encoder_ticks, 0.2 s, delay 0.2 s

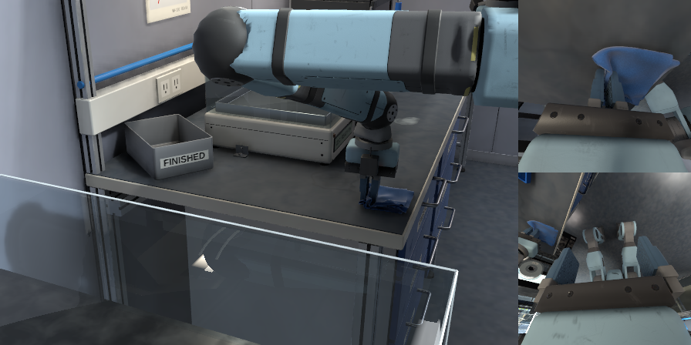R joints 90 20 -82 104 -88 98 -96, 510 -20 250, 0 0 -100, 0 -100 0, 94. L joints 90 53 -117 118 76 -66 29, 471 280 15, 0 0 -100, -63 -77 0, 7. Torso joints 296. Camera -410 851 499, 86 -33 -39, -36 -93 0
3075,2278,1117,3235,1051,3162,959,94,3073,2654,715,3394,2915,1294,2374,7,296

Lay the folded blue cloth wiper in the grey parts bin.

3076,2278,1117,3234,1051,3162,959,94,3073,2652,716,3402,2913,1289,2384,7,296
